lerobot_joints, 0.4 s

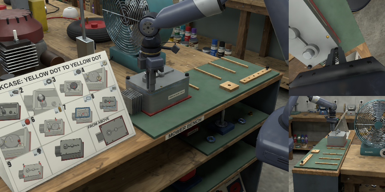R joints -21 43 70 0 67 142, 549 187 125, -1 1 -100, -85 52 1, 12. Torso joints 528. Base. Camera -48 1046 653, 52 -71 -48, -81 -59 0
{"j1.pos": -20.7, "j2.pos": 43.0, "j3.pos": 70.4, "j4.pos": 0.5, "j5.pos": 66.8, "j6.pos": 141.9, "grip.pos": 11, "t1.pos": 528.0, "forward.pos": 0.0, "left.pos": 0.0, "turn_left.pos": 0.0}

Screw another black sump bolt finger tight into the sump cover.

{"j1.pos": -20.7, "j2.pos": 43.0, "j3.pos": 70.4, "j4.pos": 0.5, "j5.pos": 66.7, "j6.pos": 146.0, "grip.pos": 7, "t1.pos": 528.0, "forward.pos": 0.0, "left.pos": 0.1, "turn_left.pos": 0.0}
